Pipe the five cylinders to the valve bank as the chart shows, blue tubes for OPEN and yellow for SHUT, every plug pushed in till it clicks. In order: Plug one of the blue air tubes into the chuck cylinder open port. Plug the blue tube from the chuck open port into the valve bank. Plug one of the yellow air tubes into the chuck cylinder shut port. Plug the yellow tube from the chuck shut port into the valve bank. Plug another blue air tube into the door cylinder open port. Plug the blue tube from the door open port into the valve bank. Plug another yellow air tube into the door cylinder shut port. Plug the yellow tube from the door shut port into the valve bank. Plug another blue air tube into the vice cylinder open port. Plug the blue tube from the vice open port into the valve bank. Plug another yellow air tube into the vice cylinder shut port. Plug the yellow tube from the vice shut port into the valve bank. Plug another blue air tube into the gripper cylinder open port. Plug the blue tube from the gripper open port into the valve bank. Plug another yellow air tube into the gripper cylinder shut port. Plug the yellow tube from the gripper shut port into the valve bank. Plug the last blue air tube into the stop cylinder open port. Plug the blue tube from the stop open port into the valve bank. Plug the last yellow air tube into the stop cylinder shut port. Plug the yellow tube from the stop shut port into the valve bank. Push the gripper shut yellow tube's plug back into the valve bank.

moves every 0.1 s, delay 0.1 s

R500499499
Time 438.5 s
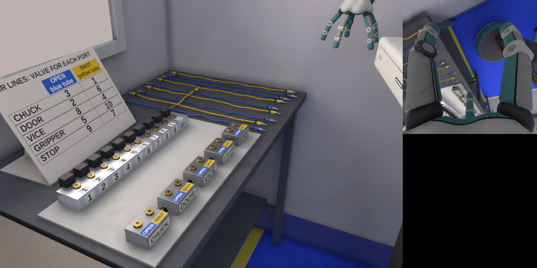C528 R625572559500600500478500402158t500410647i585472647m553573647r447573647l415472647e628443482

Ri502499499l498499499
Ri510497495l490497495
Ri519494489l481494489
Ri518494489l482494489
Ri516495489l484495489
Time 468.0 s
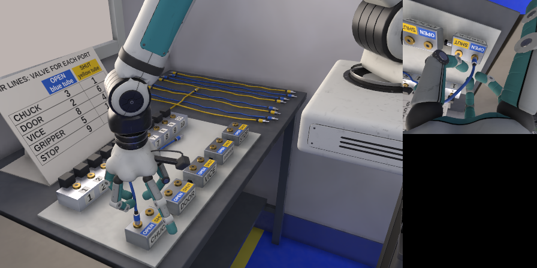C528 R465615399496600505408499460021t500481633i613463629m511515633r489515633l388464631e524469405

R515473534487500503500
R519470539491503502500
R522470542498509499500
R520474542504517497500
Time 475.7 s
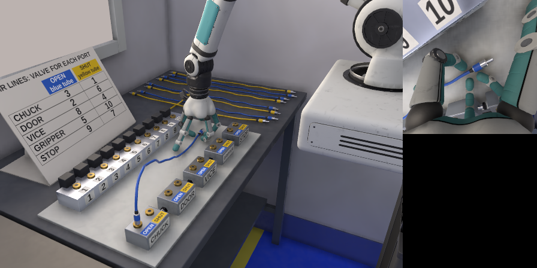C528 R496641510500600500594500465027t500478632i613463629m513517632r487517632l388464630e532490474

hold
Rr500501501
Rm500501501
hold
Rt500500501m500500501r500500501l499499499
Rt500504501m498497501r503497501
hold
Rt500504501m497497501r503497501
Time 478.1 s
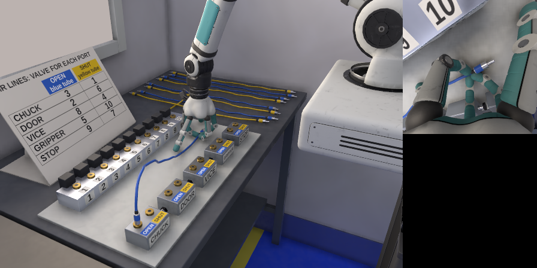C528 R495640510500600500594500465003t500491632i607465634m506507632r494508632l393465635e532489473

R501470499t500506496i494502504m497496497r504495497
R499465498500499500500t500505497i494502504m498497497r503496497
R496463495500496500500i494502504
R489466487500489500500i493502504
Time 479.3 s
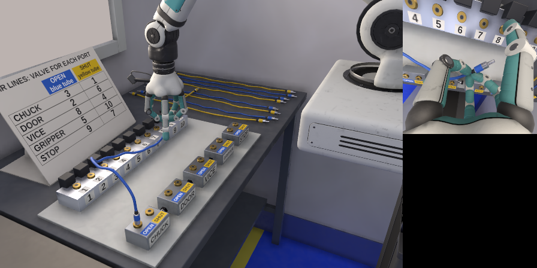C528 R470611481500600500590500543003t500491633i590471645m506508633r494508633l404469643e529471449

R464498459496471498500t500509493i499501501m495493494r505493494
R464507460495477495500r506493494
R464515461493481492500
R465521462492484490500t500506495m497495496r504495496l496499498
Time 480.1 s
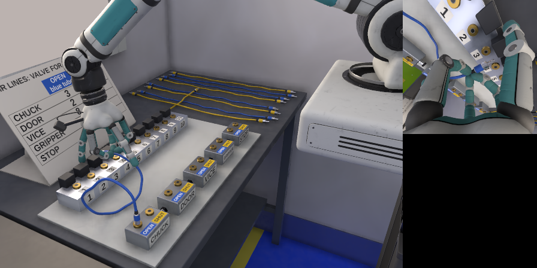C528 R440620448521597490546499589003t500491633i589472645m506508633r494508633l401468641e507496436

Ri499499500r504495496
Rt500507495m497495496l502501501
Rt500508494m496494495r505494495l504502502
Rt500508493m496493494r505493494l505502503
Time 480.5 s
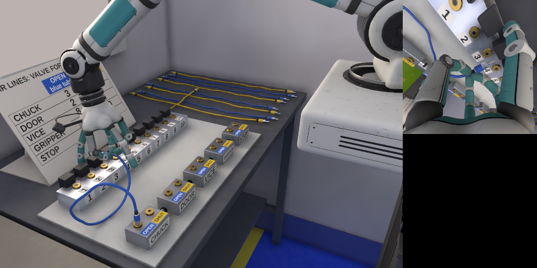C528 R440620447521597489547500588003t500491633i589472645m506508633r494508633l403468641e507497436

R503506503499501500500
R504514505498502500500t500507494m496494495r505494495l504501502
R503515504t500506495m497495496r504495496
R501510501t500504497m498497497r503497497
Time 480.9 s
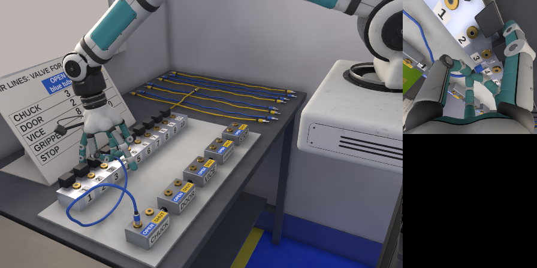C528 R441623448521597488548501588003t500491633i589471645m506508633r494508633l408470644e506499437

R498505497t500503498i501500500m498498498r502497498
R495501495i504499498l497499498
R494498497i506498497l495499497
R495498501i506498497r502497498l495498497
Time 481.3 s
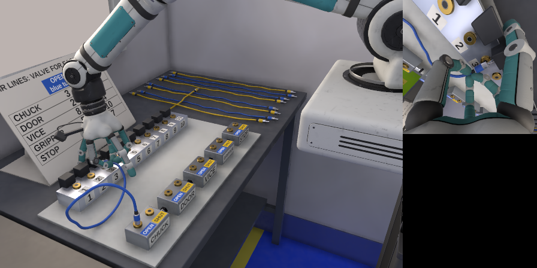C528 R439626448521597487548501588004t500491633i590471645m506509633r494508633l409470644e505503437

R497497502501500502500l496499498
R498495503t500504497m499496497l498499499
R498492503502500503500t500505496i499501500m498495496r503497497l501500501
R497490503502500504500i497501501r503496497l504501502
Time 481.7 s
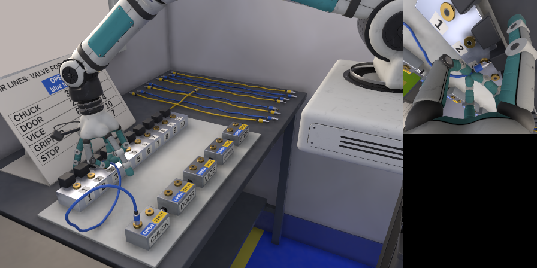C528 R438625447519597488548501588004t500491633i596469642m505509634r494508633l404469641e505503436

R496488503502499505500t500506495i496501502r504496496
R496488504503499505500i496501502m497494495l504501502
R494488505504499505500t500505496i496501502m498495496r503497497l504501502
R493490505503499505500t500503498i499500500m499497498r502498499l501500500
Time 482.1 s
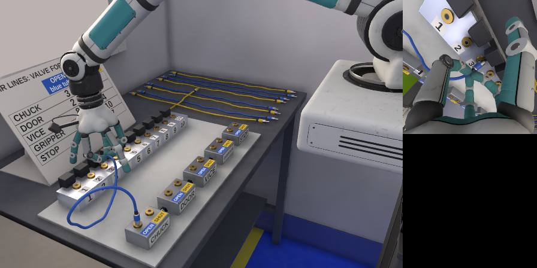C528 R435621449513599492548501588004t500491633i592470643m506509633r494508632l407470643e507497436

R491491506503500506500i504499498l497499498
R492493506503500506500i506498497r502498498l494498497
R491495506503499506500t500504497
R490497507503499506500i503499498m498498498r503497497
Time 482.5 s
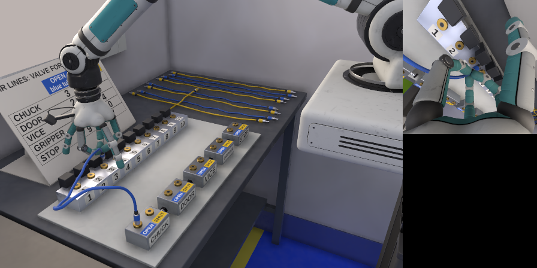C528 R431618451505600497547501588004t500491634i594469643m506508633r493508633l406469643e508494435

R494498505m498498498l499500499
R499499502501500501500i501500500
R501499500i500500501
Ri499501501l501500501
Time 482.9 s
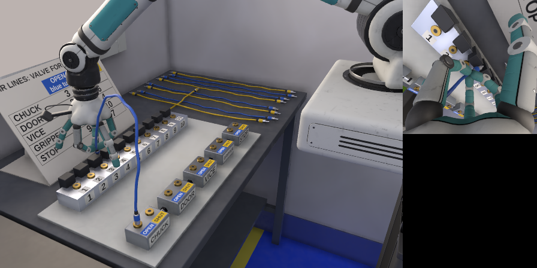C528 R427617453500600500546500589003t500491633i597468641m506507632r493508633l404468641e508494435

R502498500t500504497i498501501r504496497
R511492497499500499500l502501502
R523484492498500497500i498500501l503501501
R528482490495500490500i497501501m497498498l502501501
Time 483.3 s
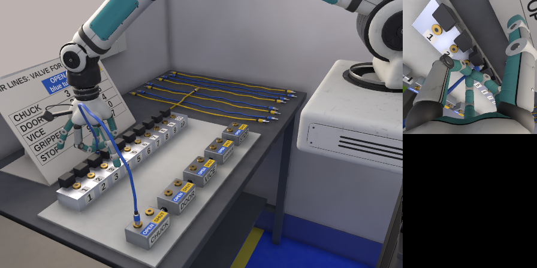C528 R429616452500600499546500589003t500492633i595469642m506507632r493508633l404469642e509492435

R527486491491500483500t500505496i497501502l502501501
R518493494492500485500i497501502m497498498r504495496l503501501
R508497498496500492500t500506495i497501501r505495495l503501502
Rm497497497l503501501
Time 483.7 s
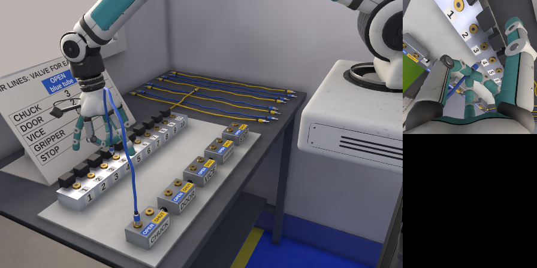C528 R440611448518598490546500589002t500492633i593470644m505506632r493508633l408470643e510490435

Ri498501501l502501501
hold
hold
hold
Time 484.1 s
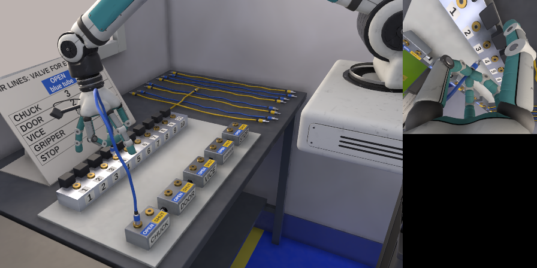C528 R440610448521597489546500589001t500492633i590471645m505505632r493508633l411471645e509491436

R495504501501485505500
R490509502501469510500
R489510503500463512500
R490509503499465512500
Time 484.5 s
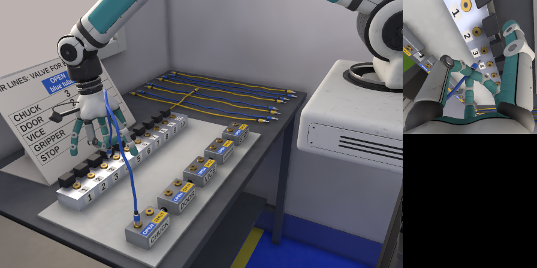C528 R438613449516599494525502597001t500492633i589471645m505505632r493508633l411471645e509491434

R494509502499479508500r505495496
R498508501
R497504503
R494500504
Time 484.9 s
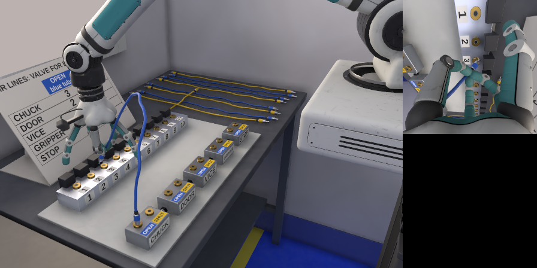C528 R434617449506600496491504600001t500492633i589471645m505505632r493508633l411471645e509492434

R496499503501502500500
R498499501501505501500
R498497500501507501500
R498497501501510501500
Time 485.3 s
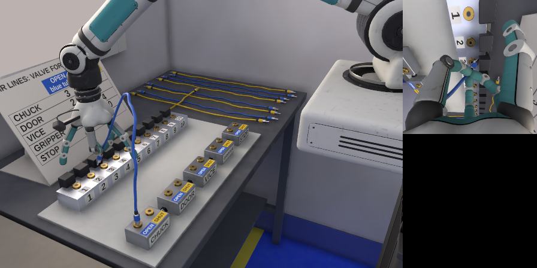C528 R431618450505600497495503600001t500492633i589471645m505505632r493508633l411471645e508494435

R498497500501512501500
R497497500501513501500
R497497500501514502500
R497498501502515502500
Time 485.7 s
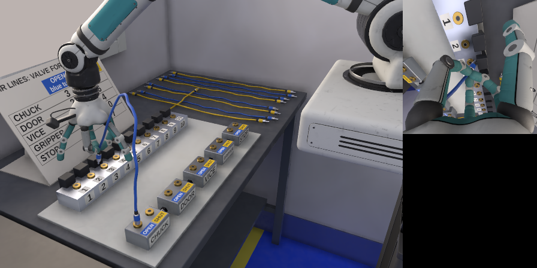C528 R430617450504600498512502599001t500492633i589471645m504505631r493508633l411471645e508494434

R497498502502515502500
R497499502501515502500
R497499503501515502500
R497499503501513501500
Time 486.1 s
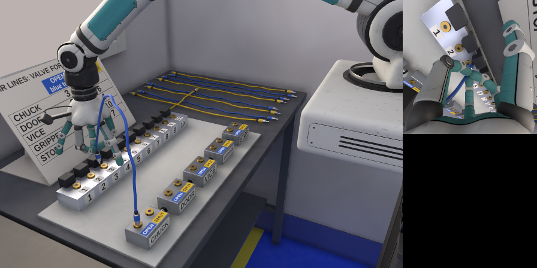C528 R428617451501600499535500594001t500492633i589471645m505504631r492508633l411471645e508493434

R499499501500508501500
R501499500
Rr506495495
hold
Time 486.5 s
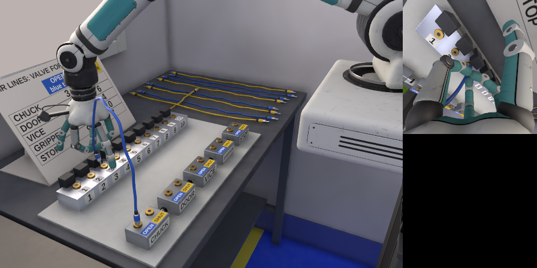C528 R427617451500600500547501588001t500492633i589471645m504504631r492508634l411471645e508494434

hold
hold
R502498501
hold
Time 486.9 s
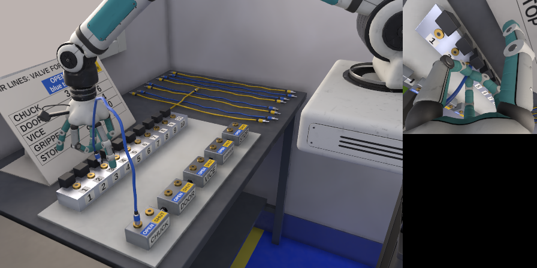C528 R427617451500600500547501588001t500492633i589471645m504504631r492508634l411471645e508494434

hold
hold
Rt500507494i501499499m497498497r507494494l499499499
R502497500t500512490i503499498m494494493r510490490l497499499
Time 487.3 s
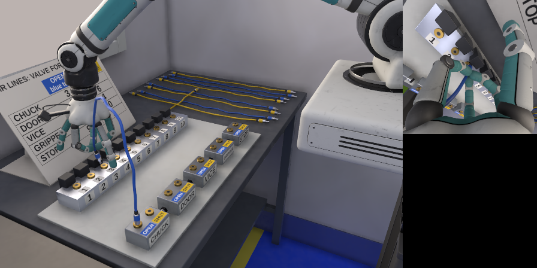C528 R427617452500600500547501588001t500492633i589471645m504504631r492508634l411471645e508493434

R505491499500501500500t500515486i502499499m492491490r512487486l498499499
R508485498500503500500t500515486
R510484499498509499500i499500501r512486486l502501501
R510485502496516497500i498501501
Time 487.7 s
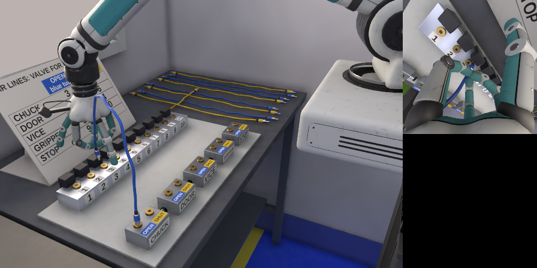C528 R428613451500600500549501587000t500493632i592470644m504504630r492508633l409470644e510490434

R509488506494526497500
R509491509492534497500
R509493510491536497500t500515486i499500500
R509495510491535499500
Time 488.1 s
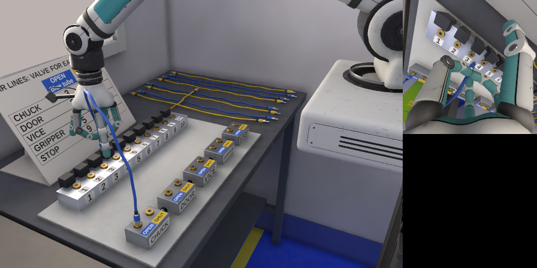C528 R432608453502600490577505563000t500493632i590471645m504504630r493508633l410471645e512487437

R507500507492528500500l501500500
R505505505494520500500
R504512503497511500500
R502515502
